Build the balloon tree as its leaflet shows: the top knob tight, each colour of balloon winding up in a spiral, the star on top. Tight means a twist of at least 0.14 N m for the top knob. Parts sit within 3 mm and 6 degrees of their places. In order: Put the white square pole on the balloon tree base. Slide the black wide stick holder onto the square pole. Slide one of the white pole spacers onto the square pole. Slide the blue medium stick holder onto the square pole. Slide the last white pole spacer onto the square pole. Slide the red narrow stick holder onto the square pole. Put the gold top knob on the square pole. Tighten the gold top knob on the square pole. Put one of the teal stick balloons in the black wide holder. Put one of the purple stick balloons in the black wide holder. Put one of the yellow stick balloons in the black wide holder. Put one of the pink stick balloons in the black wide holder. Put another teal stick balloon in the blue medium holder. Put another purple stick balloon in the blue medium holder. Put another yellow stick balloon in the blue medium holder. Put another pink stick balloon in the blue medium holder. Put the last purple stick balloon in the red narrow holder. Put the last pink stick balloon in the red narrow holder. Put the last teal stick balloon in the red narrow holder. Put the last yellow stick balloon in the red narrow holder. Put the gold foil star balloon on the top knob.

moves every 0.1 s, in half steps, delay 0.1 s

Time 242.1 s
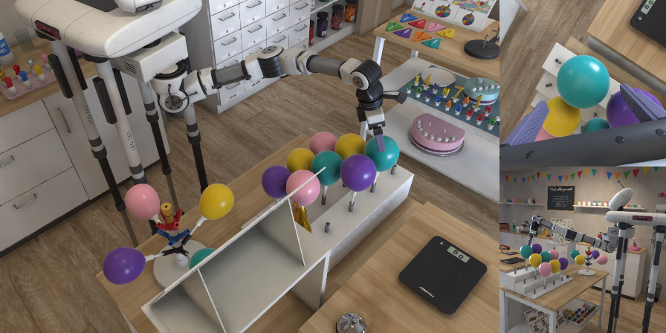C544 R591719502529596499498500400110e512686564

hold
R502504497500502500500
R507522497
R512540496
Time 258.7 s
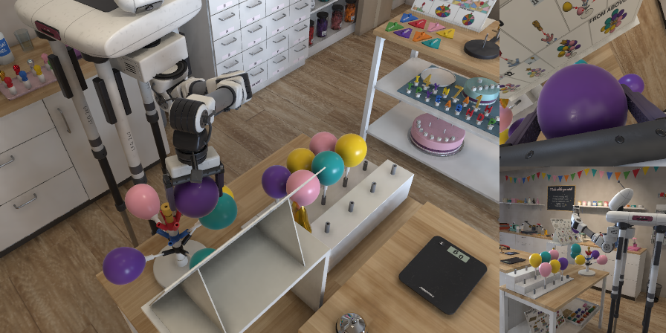C544 R460690415494599491409491459105e483668502

R426576467514530497500
R429582469514530497500
R429584469514530497500
R431584470516530498500
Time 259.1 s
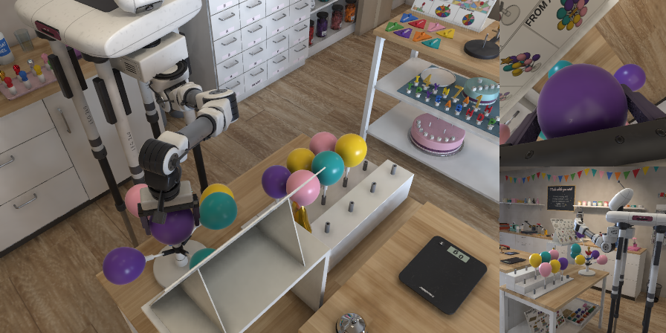C544 R444706408495600502402496478105e473675490

R431584473515528496500
R440580479512526496500
R451574486509522497500
R473562504506512499500
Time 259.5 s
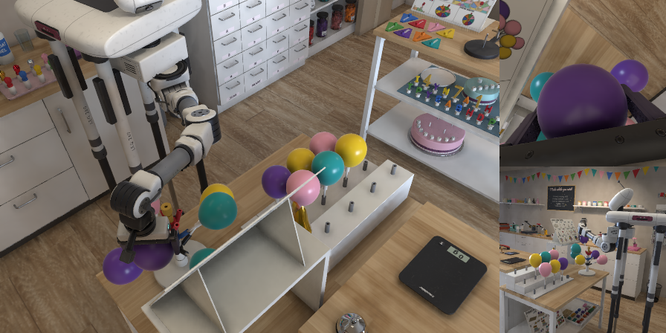C544 R431723403499599514400499498105e461684479

R492550516503506499500
R502530516
R503510507
hold
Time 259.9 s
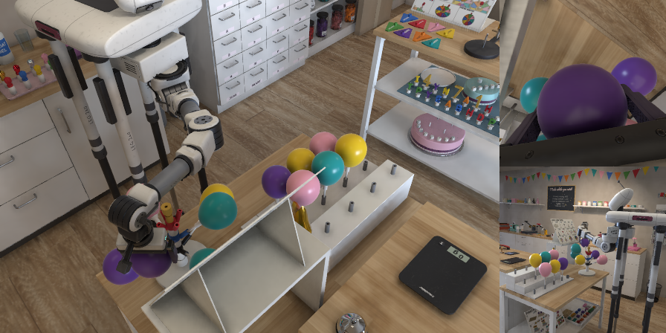C544 R429732405500599516400500503105e462689478

hold
hold
R502510508
R503516514502498501500
R504514512
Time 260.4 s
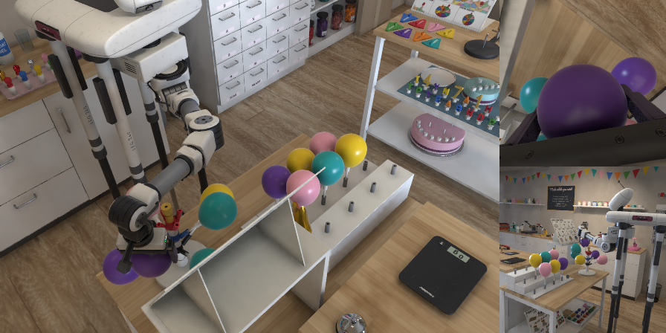C544 R429733405500599516400500503105e463690479

hold
hold
hold
R501504503
R500508507
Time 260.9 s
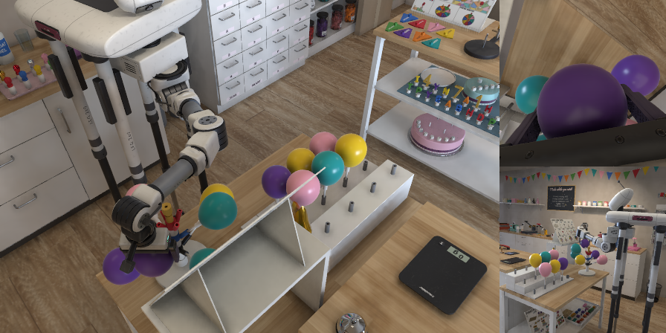C544 R429734407499599516400499502105e465691479

R501508510
R501508510
hold
hold
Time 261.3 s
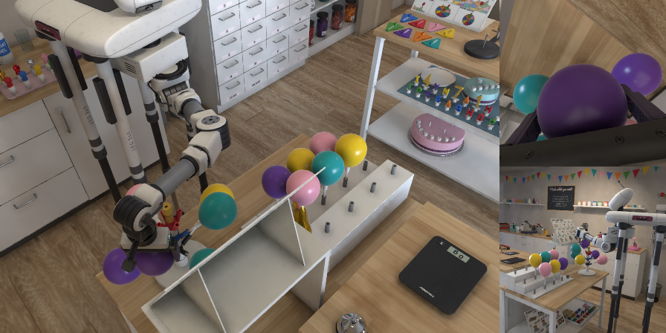C544 R429736409499599516400499502105e467691480

hold
R502510508
R502522518503500499500
R503528521
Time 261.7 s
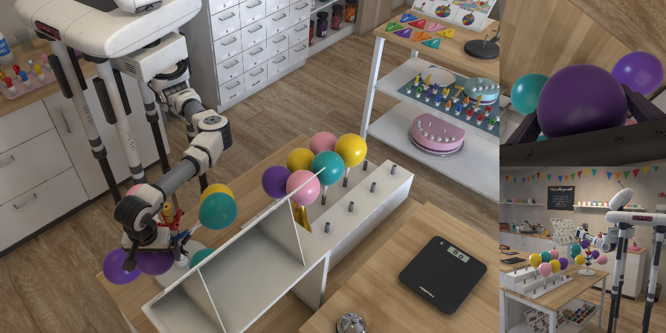C544 R429738410499599516400499502105e468692481

R501526520504500501500
R501516513
R499506504
R499502502
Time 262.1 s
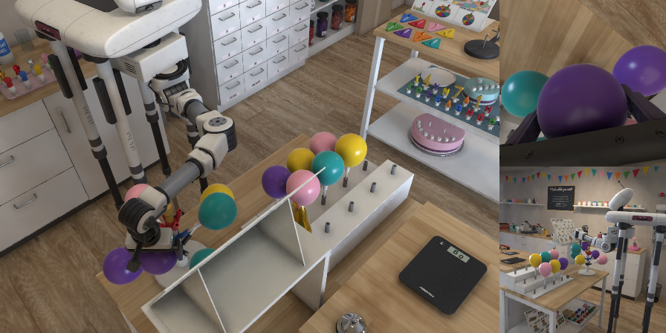C544 R430742413499598519400499502105e471694482

hold
R501502503500500500514
hold
hold
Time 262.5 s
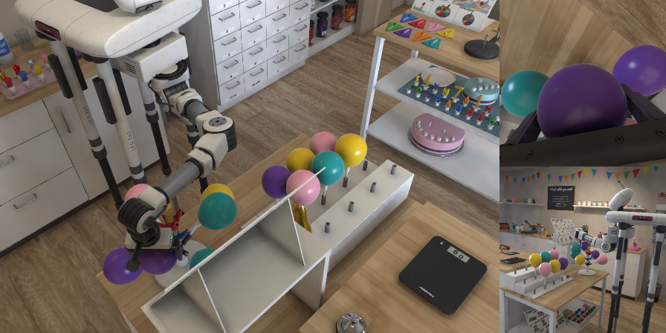C544 R430742413500598518400499502106e471694482

hold
R500496500
R499484512
R500468522
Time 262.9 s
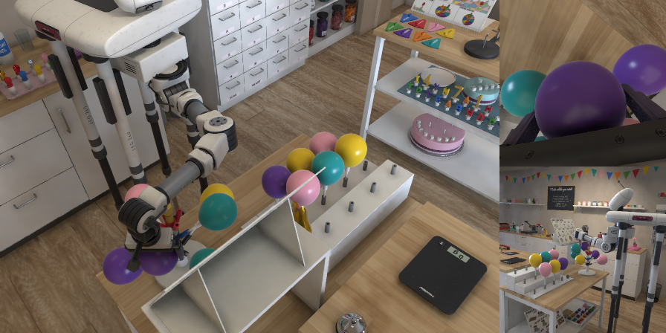C544 R430742414499598519400499502110e472694482

R500448517e504452515
R499432504e489440509
R499422494e477448502
R503424495500498500500
